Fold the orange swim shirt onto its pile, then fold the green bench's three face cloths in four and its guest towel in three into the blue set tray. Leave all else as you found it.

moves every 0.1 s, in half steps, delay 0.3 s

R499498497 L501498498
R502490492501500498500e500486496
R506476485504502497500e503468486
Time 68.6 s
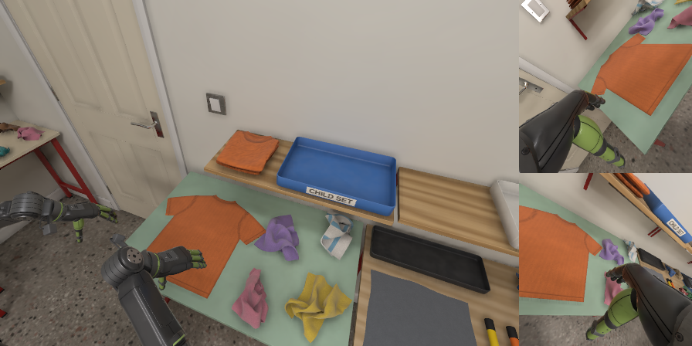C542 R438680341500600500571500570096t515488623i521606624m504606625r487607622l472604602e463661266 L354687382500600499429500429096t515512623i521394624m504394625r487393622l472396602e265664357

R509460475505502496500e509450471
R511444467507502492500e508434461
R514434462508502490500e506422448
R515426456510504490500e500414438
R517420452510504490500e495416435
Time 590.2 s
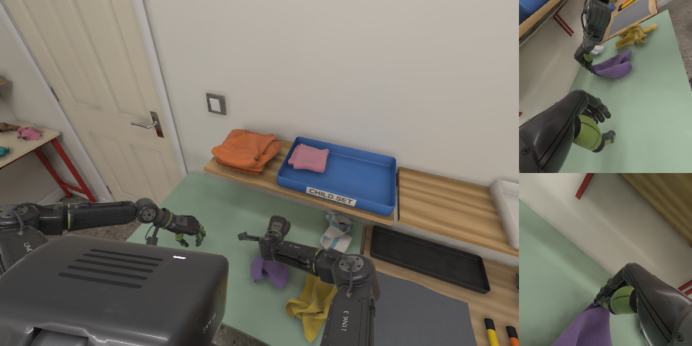C542 R513717404510593535526464590000t513542625i522546624m502553628r487547621l472549609e547643317 L435703379500600500402500478024t515472624i521434625m504434625r487433622l473431609e353623338

R503508506
hold
hold
hold
hold
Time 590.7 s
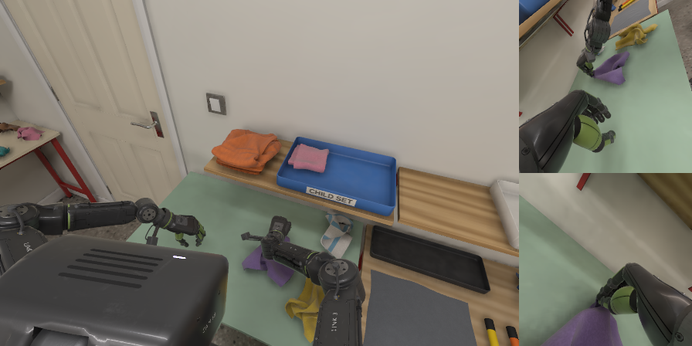C542 R514723409511593536526463589000t513542625i522546624m502553628r487547621l472549609e543647317 L435703379500600500402500478024t515472624i521434625m504434625r487433622l473431609e353623338

hold
R503498499
hold
hold
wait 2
R498486492
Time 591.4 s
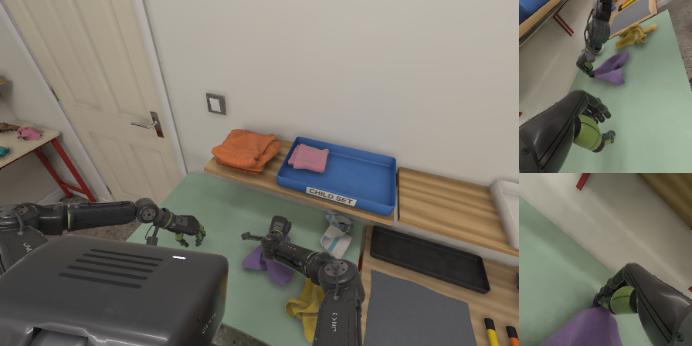C542 R515723409511593536526463589000t513542625i522546624m502553628r487547621l472549609e543648317 L435703379500600500402500478024t515472624i521434625m504434625r487433622l473431609e353623338

R497476485
R495464476499498502500
R492458470e525466500
R491448467497498501500
R488444464
R489442462497498501500
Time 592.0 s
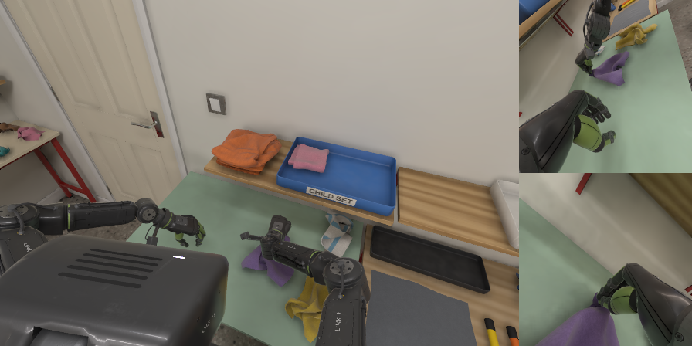C542 R513717405510593536525463589000t513542625i522546624m502553628r487547621l472549609e548642317 L435703379500600500402500478024t515472624i521434625m504434625r487433622l473431609e353623338

R489442462497496501500e526458494
R487442461495496502500e521456496
R488444459495496502500e519456495
R487446458492496502500e517458494
R486448455487496502500e515456494
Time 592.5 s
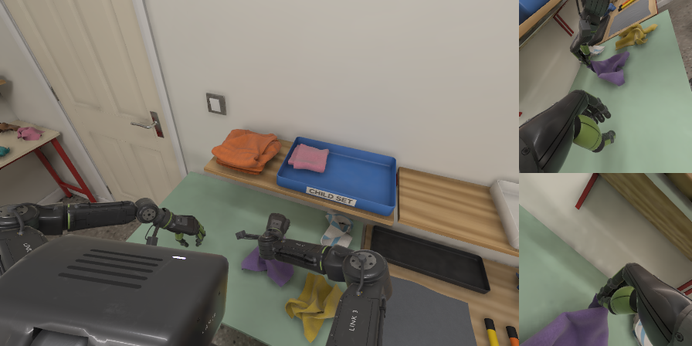C542 R509702395508594533523466591000t513542625i522546624m502553628r487547621l472549609e556631315 L435703379501600500402500478024t515472624i521434625m504434625r487433622l473431609e353623338

R488448456487496502500e514456492 Le500502500
R486448455487494502500e515458490
R488446456489496503500e509456491
R487450454487496502500
R485456453487494502500
